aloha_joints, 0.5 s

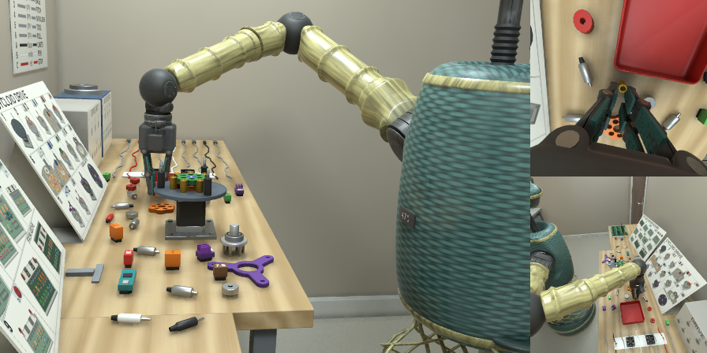R joints 144 58 31 114 -70 -71 -43, 650 -390 39, 1 0 -100, -99 14 -1, 13. Torso joints 448. Camera 667 894 375, -21 -95 -23, -98 20 5
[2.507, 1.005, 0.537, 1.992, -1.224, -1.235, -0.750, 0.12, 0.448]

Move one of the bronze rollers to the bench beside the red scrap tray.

[2.497, 1.007, 0.532, 1.996, -1.236, -1.220, -0.747, 0.08, 0.449]
